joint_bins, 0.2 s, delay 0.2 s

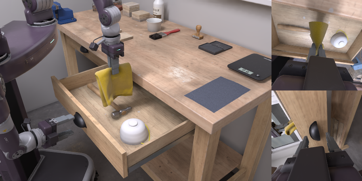R joints 58 69 79 50 -110 -72 75, 265 -139 48, 55 81 -20, -15 -14 -98, 62. L joints -23 31 23 99 0 27 67, 414 38 210, 0 0 -100, 70 -72 0, 12. Torso joints 755. Camera 655 -856 703, -14 83 -54, 99 15 -2

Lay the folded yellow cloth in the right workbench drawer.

128 128 128 128 128 128 128 167 133 130 139 136 128 108 123 17 128
